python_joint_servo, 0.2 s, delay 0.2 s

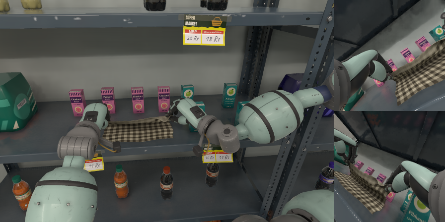R joints 122 -17 -107 94 -163 70 -62, 489 324 887, 70 46 -55, 46 31 83, 0, tips 14 39 126, 21 50 126, 4 50 126, -12 47 122. L joints -32 68 62 116 76 -39 5, 489 534 877, 72 -2 -69, -69 3 -72, 0, tips 14 -41 125, 21 -51 126, 4 -50 126, -12 -47 122. Torso joints 81. Camera -114 397 1231, 88 -9 -48, -10 -99 0
right.servo_j([2.127, -0.291, -1.870, 1.638, -2.849, 1.214, -1.077])
right.gripper.move(0.000)
right.move_thumb(0.014, 0.039, 0.126)
right.move_index(0.021, 0.050, 0.126)
right.move_middle(0.004, 0.050, 0.126)
right.move_ring(-0.012, 0.047, 0.122)
left.servo_j([-0.551, 1.179, 1.080, 2.020, 1.327, -0.686, 0.095])
left.gripper.move(0.000)
left.move_thumb(0.014, -0.041, 0.125)
left.move_index(0.021, -0.051, 0.126)
left.move_middle(0.004, -0.050, 0.126)
left.move_ring(-0.012, -0.047, 0.122)
torso.move(0.081)

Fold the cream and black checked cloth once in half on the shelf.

right.servo_j([2.098, -0.316, -1.887, 1.669, -2.847, 1.255, -1.061])
right.move_thumb(0.015, 0.052, 0.122)
right.move_index(0.021, 0.042, 0.123)
right.move_middle(0.004, 0.046, 0.124)
left.servo_j([-0.574, 1.166, 1.113, 2.014, 1.414, -0.805, 0.018])
left.move_thumb(0.017, -0.061, 0.117)
left.move_index(0.020, -0.038, 0.120)
left.move_middle(0.005, -0.043, 0.122)
